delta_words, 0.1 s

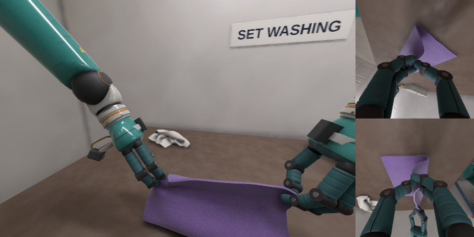R 202 185 164, -38 92 9, -24 -1 -97, 0, tips 0 -3 144, 12 0 145, -12 6 147. L -44 194 222, 55 82 -14, -17 28 94, 0, tips 0 6 143, 12 -6 145, -12 -2 144. Base. Head 15 15. Camera 290, 0 26 97, 100 0 0

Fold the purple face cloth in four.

R right 4 down 10 away 15 tipaway 0t500521487i500486492m500481490 L right 3 down 8 away 17 tipnear 3 ccw 6 tipleft 4t500489494i500509496m500504498 B500500500
